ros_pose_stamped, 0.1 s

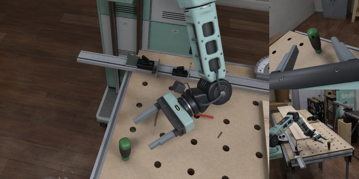R 804 118 98, 62 -73 -29, -77 -64 -2, 77. Camera 1151 166 736, -60 -14 -79, -22 97 0
pose: {position: {x: 0.8038, y: 0.1177, z: 0.0977}, orientation: {x: 0.724, y: -0.344, z: 0.545, w: 0.245}}
gripper: {position: 0.0769}

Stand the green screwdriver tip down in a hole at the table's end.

pose: {position: {x: 0.7909, y: 0.1341, z: 0.1217}, orientation: {x: 0.723, y: -0.345, z: 0.545, w: 0.245}}
